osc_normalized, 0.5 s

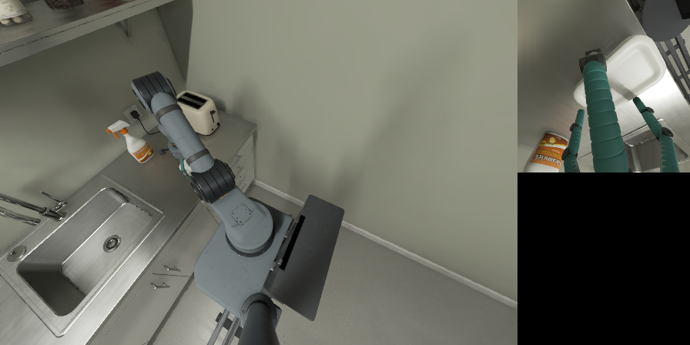R 559 -194 59, 7 -1 -100, -100 3 -7, 128. Base. Camera -27 108 847, 25 -47 -84, -88 -47 0

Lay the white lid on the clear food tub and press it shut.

[-0.046, 0.027, 0.414, 0.000, 0.000, 0.000, -1.00, 0.000, 0.000, 0.000]
